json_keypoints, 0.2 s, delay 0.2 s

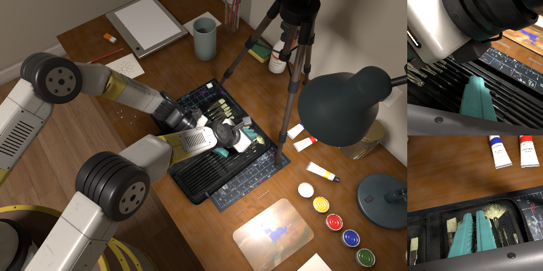R 878 77 30, 68 2 -74, 3 -100 0, 7. L 752 75 34, 38 -76 -52, -90 -44 0, 0. Camera 486 -237 956, 24 39 -89, 82 -57 -3
{"right": {"points": [796.6, 75.1, 118.7, 877.5, 90.9, 30.5, 878.2, 63.8, 30.5]}, "left": {"points": [706.8, 166.6, 96.6, 743.3, 70.4, 34.0, 761.3, 79.2, 34.1]}}

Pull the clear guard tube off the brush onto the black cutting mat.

{"right": {"points": [798.2, 74.9, 121.7, 879.2, 87.2, 33.5, 879.8, 67.2, 33.5]}, "left": {"points": [705.7, 167.6, 90.1, 741.6, 72.8, 25.2, 759.7, 81.7, 25.2]}}
